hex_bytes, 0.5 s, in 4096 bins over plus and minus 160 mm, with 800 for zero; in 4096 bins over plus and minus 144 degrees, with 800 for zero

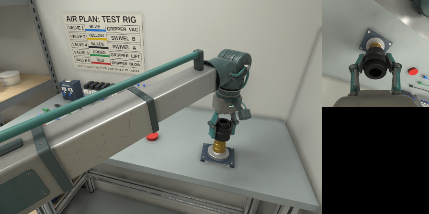R 192 390 525, 0 100 0, -97 0 -24, 56. Camera 494, -1 49 87, 100 2 0

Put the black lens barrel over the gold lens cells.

7F37FDA06800800800847
